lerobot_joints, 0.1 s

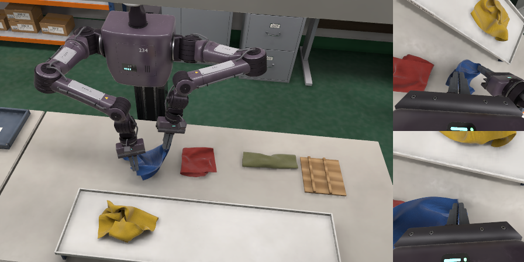R joints 96 14 -108 100 -62 -11 -23, 471 38 912, 25 16 -96, 32 -95 -7, 3. L joints 116 61 -113 136 -64 -7 4, 417 162 1004, 33 -20 -92, 31 -90 30, 3. Torso joints 747. Base. Camera 1403 340 2130, -69 -4 -72, -9 100 3
{"right_j1.pos": 95.7, "right_j2.pos": 14.0, "right_j3.pos": -107.9, "right_j4.pos": 99.7, "right_j5.pos": -62.3, "right_j6.pos": -11.1, "right_j7.pos": -23.4, "right_grip.pos": 3, "left_j1.pos": 115.8, "left_j2.pos": 61.5, "left_j3.pos": -113.2, "left_j4.pos": 135.7, "left_j5.pos": -64.3, "left_j6.pos": -7.1, "left_j7.pos": 3.8, "left_grip.pos": 2, "t1.pos": 747.1, "forward.pos": 0.0, "left.pos": 0.0, "turn_left.pos": 0.0}

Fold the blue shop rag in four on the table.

{"right_j1.pos": 99.1, "right_j2.pos": 18.8, "right_j3.pos": -104.8, "right_j4.pos": 103.7, "right_j5.pos": -65.4, "right_j6.pos": -9.6, "right_j7.pos": -19.7, "right_grip.pos": 5, "left_j1.pos": 118.0, "left_j2.pos": 57.8, "left_j3.pos": -110.7, "left_j4.pos": 132.5, "left_j5.pos": -67.0, "left_j6.pos": -3.7, "left_j7.pos": 1.9, "left_grip.pos": 5, "t1.pos": 747.1, "forward.pos": 0.0, "left.pos": 0.0, "turn_left.pos": 0.0}
